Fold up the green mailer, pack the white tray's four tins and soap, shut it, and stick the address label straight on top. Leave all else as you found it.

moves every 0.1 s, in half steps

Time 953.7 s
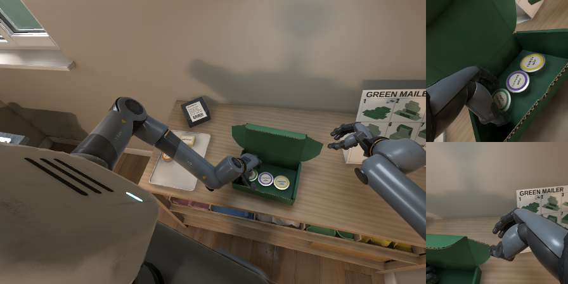C556 R577665354447579529553504585029t516524624i526569625m506570625r487540566e594609230 L509710353500600500441500419070t517497624i527410625m506410625r487460565e423612353

L480408509e463430516
L456422515e443436508
L428456523e424452498
L408488532e416466489
L400508534500498500500e417476481
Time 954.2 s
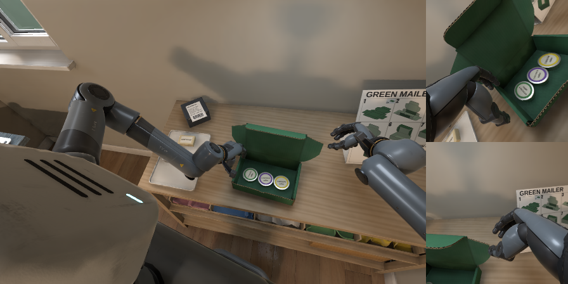C556 R577665354446579529553504585029t516524624i526569625m506570625r487540566e594609230 L492697358500600500441500419070t517497624i527410625m506410625r487460566e406598354

L400514534501496502500
L400518534501496502500
L402520533501496502500
L400520534501496502500e436484466
L400518534501494502500e446482468
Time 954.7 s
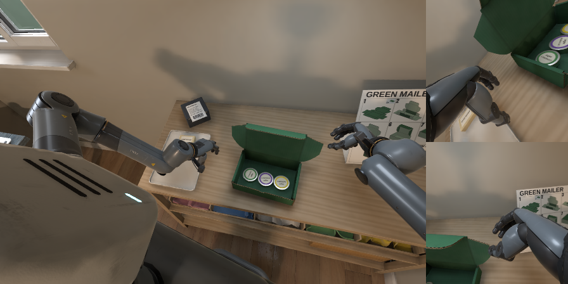C556 R577665354446579529553504585029t516524624i526569625m506570625r487540566e594609230 L464702367499600501445500417070t517497624i527410625m506410625r487460566e386594345

L401512536499494503500e449480464
L400504534500492504500e449478461
L398500535502492504500e454474461
L400500534502492504500
L402498533502490504500
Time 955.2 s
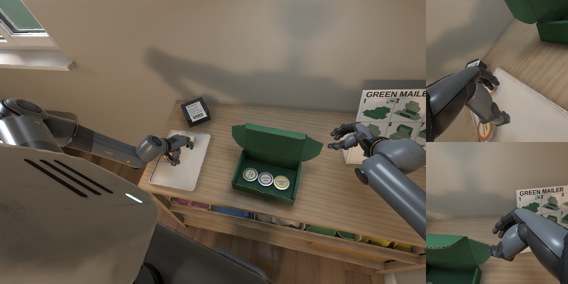C556 R577665354446579530553504585029t516524624i526569625m506570625r487540566e594609230 L436702377496600502451500413070t517497624i527410625m506410625r487460566e373587334

L402498533502490504500
L400500534500490504500
L407500530500490504500
L443500517502492504500
L481500506
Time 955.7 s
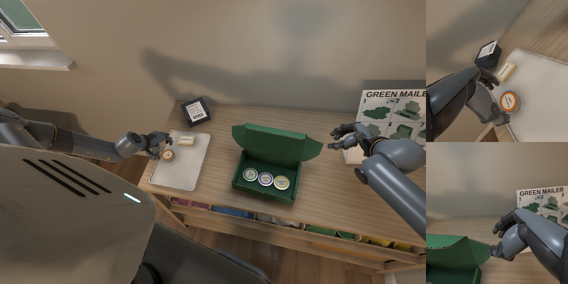C556 R576665354447579529553504585029t516524624i526569625m506570625r487540566e594609230 L415702383493600503459500409070t517497624i527410625m506410625r487460566e366584326

hold
hold
hold
hold
L502500499
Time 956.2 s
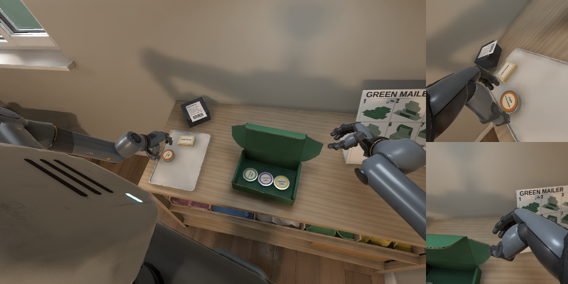C556 R577665354447579529553504585029t516524624i526569625m506570625r487540566e594609230 L415702383492600503459500409070t517497624i527410625m506410625r487460566e366584326

hold
L502500499
hold
hold
hold
L500526500
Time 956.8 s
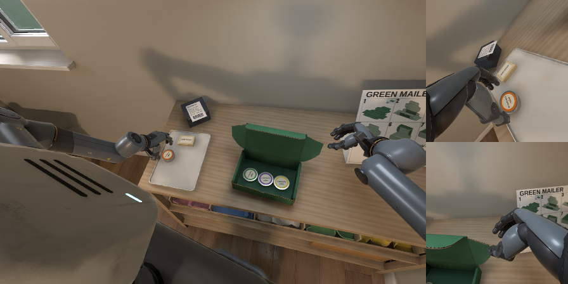C556 R577665354447579529553504585029t516524624i526569625m506570625r487540566e594609230 L415703383492600503459500409070t517497624i527410625m506410625r487460566e366584326

L503554501
L502564504e523544531
L501558502e521542525
L500534500
hold
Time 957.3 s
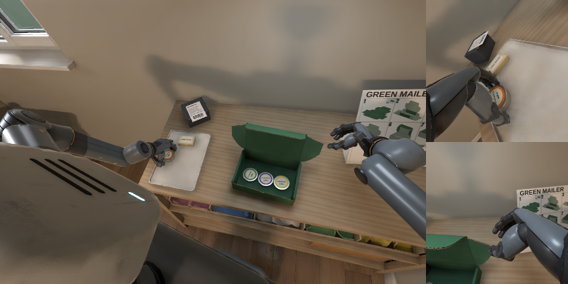C556 R577665354447579529553504585029t516524624i526569625m506570625r487540566e594610230 L416716384492600503459500409070t517497624i527410625m506410625r487460566e370594332

L500498500
hold
Lt500498500i500502500m500503500
Lt500492500i499508500m500508500
Lt500489500i499511500m500512500
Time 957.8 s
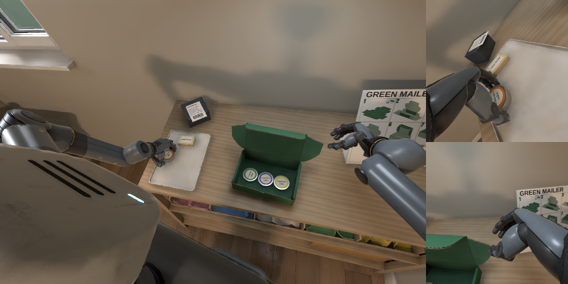C556 R577665354447579529553504585029t516524624i526569625m506570625r487540566e594610230 L416716384492600503459500409060t517492624i527416625m506415625r487460566e370594332

Lt500489500i499511500m500512500
Lt500499500i500499500m500501499
Lt501492500i500501500m500502499r500500499
Lt501485499i500503499m500505498r500500497
Lt501484498i500506499m500507498
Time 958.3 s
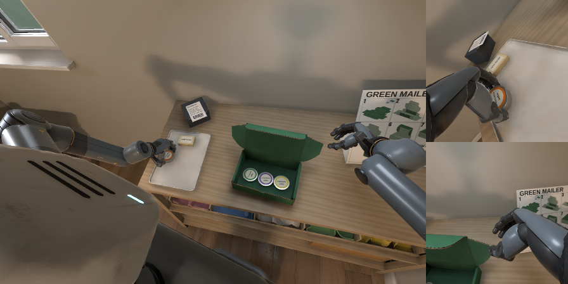C556 R577665354447579529553504585029t516524624i526569625m506570625r487540566e594610230 L416716383492600503459500409056t517490624i527418625m506417625r487460564e370594332

Lt501484498i499508499m500510498r500500497
Lt501484498i499509499r500500497
L500494500r500500497
L502468499r500500497
L506438499
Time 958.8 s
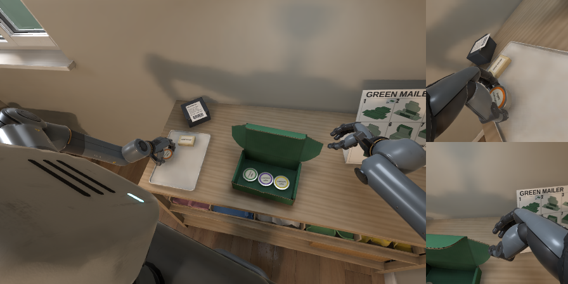C556 R577665354447579529553504585029t516524624i526569625m506570625r487540566e594610230 L416712383492600503459500409055t517490623i527419624m506418625r487460560e369592331

L518428495r500499497
L527436490
L520462491
Lr500499499
L500500500
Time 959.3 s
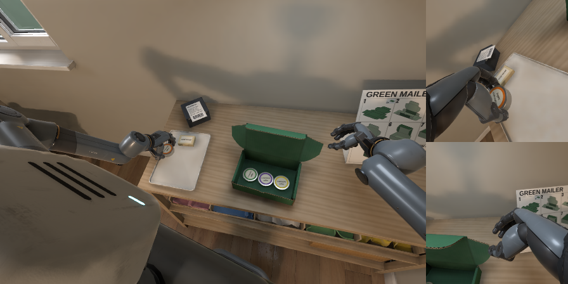C556 R577665354446579530553504585029t516524624i526569625m506570625r487540566e594610230 L420701382492600503459499409055t517490623i527419624m506418625r487458557e367583327

hold
hold
hold
L545498487
L589496475e529508537
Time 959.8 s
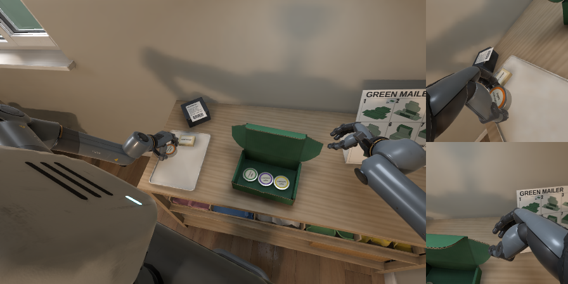C556 R576665354447579530553504585029t516524624i526569625m506570625r487540566e594610230 L426701380493600503459499409055t517490623i527419624m506418625r487458557e368584328

L605496468500500500500
L605496468
L604498464
L604496466e554524548
L602496465e562528548
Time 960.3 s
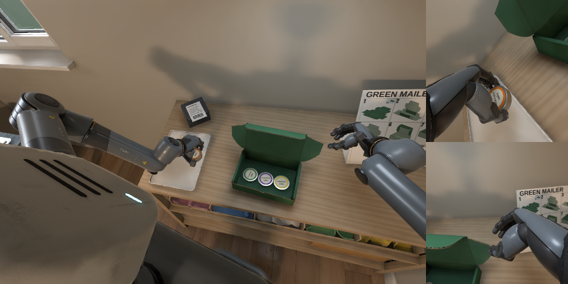C556 R577665354447579530553504585029t516524624i526569625m506570625r487540566e594609230 L455700371492600503459499409055t517490623i527419624m506418625r487458557e380590341

L602496465e567526543
L604496464e572526541
L604492464e576526536
L602486465499500498500e578520530
L601480463e580518525
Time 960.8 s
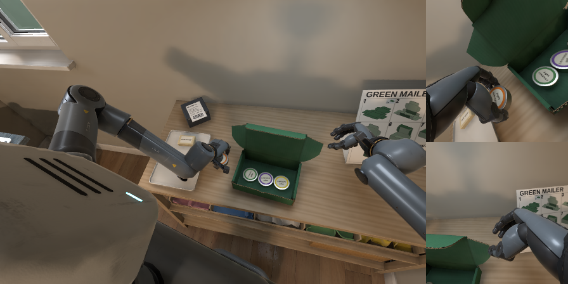C556 R577665354447579529553504585029t516524624i526569625m506570625r487540566e594609230 L483697362492600502459499409055t517490623i527419624m506418625r487458557e400597352

L601484463e586522519
L598492463e589526513
L600494462e592526507
L600492462e591524501
L600488462e592522493
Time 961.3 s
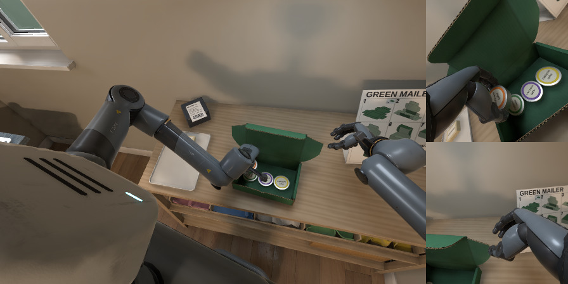C556 R577665354447579529553504585029t516524624i526569625m506570625r487540566e594609230 L511695352492600502458499409055t517490623i527419624m506418625r487458557e425604355

L600486462e589518488
L597488461e590518481
L595496462e584520475
L583520469e576530468
L564544475e565538465
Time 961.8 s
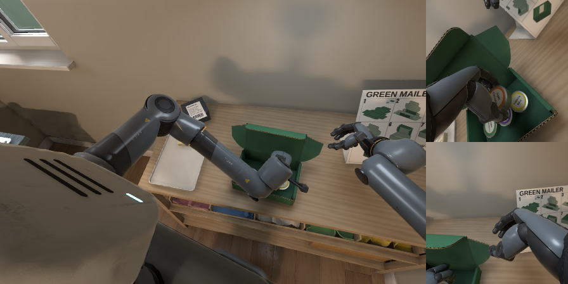C556 R577665354447579529553504585029t516524624i526569625m506570625r487540566e594609230 L536697343492600503458499409055t517490623i527419624m506418625r487458557e449610349

L533560485e538540470
L509564495e517536477
L498554501
L496538502
L498520501
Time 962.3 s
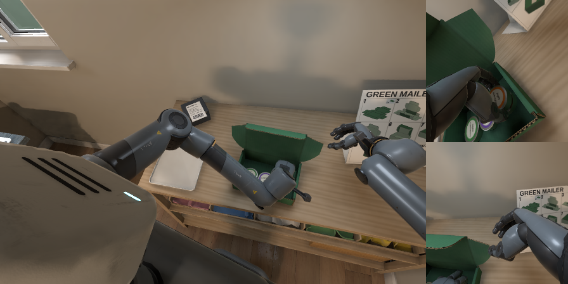C556 R577665354447579529553504585029t516524624i526569625m506570625r487540566e594609230 L538710342492600503458499409055t517490623i527419624m506418625r487458557e455618343

hold
Lt500483499i500508500r500499500
hold
hold
L497498499500498500500
